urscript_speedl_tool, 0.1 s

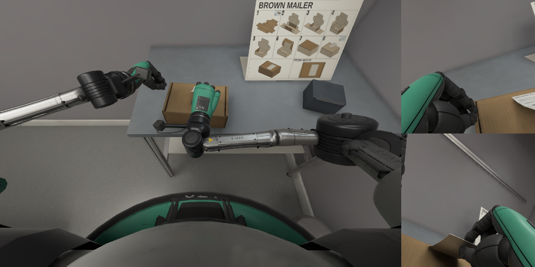R 6 380 384, 8 61 79, 21 -79 58, 0, tips 16 42 124, 17 52 125, 7 45 63, -10 43 56, -22 42 51. L -132 362 397, 42 86 30, 9 29 -95, 0, tips 15 -42 124, 22 -52 126, 4 -50 125, -12 -51 122, -28 -53 109. Base. Head 0 57. Camera 515, 0 87 50, 100 0 0

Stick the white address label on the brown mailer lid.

speedl(in_tool([-0.007, -0.031, -0.001, 0.00, 0.00, 0.00]), a=5) # right
rq_move(255) # right
set_thumb([0.000, 0.000, 0.000]) # right
set_index([0.000, 0.000, 0.000]) # right
set_middle([0.000, 0.000, 0.000]) # right
set_ring([0.000, 0.000, 0.000]) # right
set_little([0.000, 0.000, 0.000]) # right
speedl(in_tool([0.056, -0.019, 0.030, -0.24, -0.30, 0.60]), a=5) # left
rq_move(255) # left
set_thumb([0.000, 0.000, 0.000]) # left
set_index([0.000, 0.000, 0.000]) # left
set_middle([0.000, 0.000, 0.000]) # left
set_ring([0.000, 0.000, 0.000]) # left
set_little([0.000, 0.000, 0.000]) # left
set_base([0.000, 0.000, 0.00])
set_head([0.00, 0.00])
